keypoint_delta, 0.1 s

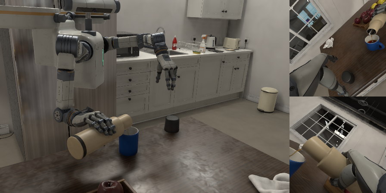R -114 409 754, 64 57 -51, 49 -82 -31, 55, tips 16 12 124, 21 83 125, 5 81 125, -13 83 121, -28 87 109. L 103 308 1101, 0 100 0, -46 0 89, 96, tips 15 13 123, 24 -106 124, 7 -107 125, -10 -40 66, -22 -39 60. Camera 539, 1 32 95, 100 -4 0

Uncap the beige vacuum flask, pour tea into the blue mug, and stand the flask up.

R499502499510489500493514507t501546486i500479498m500489497r500493499l500497501 L500500500t500500500i500500500m500499500r500500500l500500500
